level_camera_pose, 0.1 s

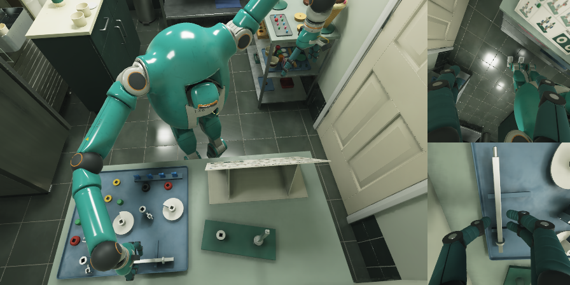R -300 872 43, 0 100 0, -6 0 100, 26, tips 0 -22 145, 12 21 146, -12 21 146. L 305 579 684, 0 100 0, -84 0 -55, 126, tips 0 75 145, 12 -74 147, -12 -74 147. Base. Camera 939, -3 86 51, 100 3 0
R425718261500600500494500600026t500500500i500500500m500500500 L576645421500600500416500445126t500500500i500500500m500500500 B500500500

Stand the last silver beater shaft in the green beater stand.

R425724260500600500494500600026
